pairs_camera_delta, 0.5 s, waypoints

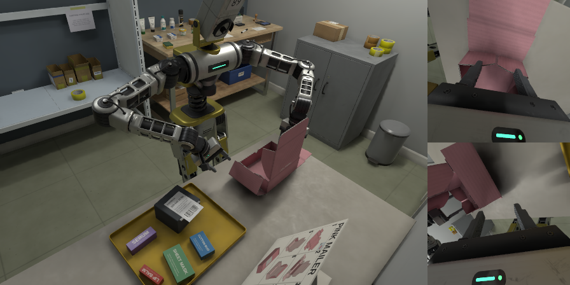R 27 82 1056, 54 46 70, -75 64 16, 65. L 329 22 1197, -14 83 53, 68 47 -55, 69. Base. Camera 1684, 4 -78 -62

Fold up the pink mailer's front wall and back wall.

R: position x=+47 y=+72 z=-44 rotation rx=-7.1 ry=-5.7 rz=-15.0 grip=+6 | L: position x=-1 y=+8 z=+8 rotation rx=+1.3 ry=-0.3 rz=+0.6 grip=-1 | base forward=+0 left=+0 turn_left=+0.0
